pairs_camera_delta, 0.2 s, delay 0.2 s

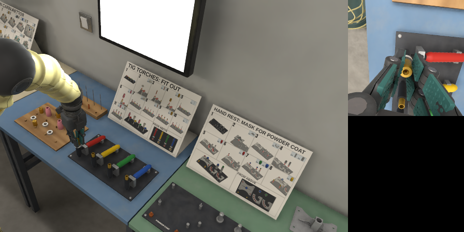R -398 97 1241, -11 76 65, 72 -39 57, 14. Base. Camera 1026, 10 -76 -64

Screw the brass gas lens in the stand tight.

position x=-1 y=+0 z=+0 rotation rx=-3.5 ry=+23.4 rz=+20.2 grip=-14 | base forward=+0 left=+0 turn_left=+0.0
